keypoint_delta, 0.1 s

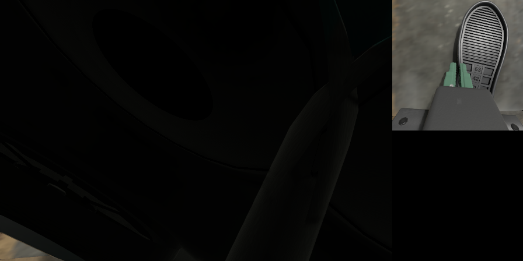R -151 329 362, -3 88 46, 100 0 7, 6. Camera 368, 4 41 91, 99 -11 0

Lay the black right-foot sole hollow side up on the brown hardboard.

R501480500505499502493499501
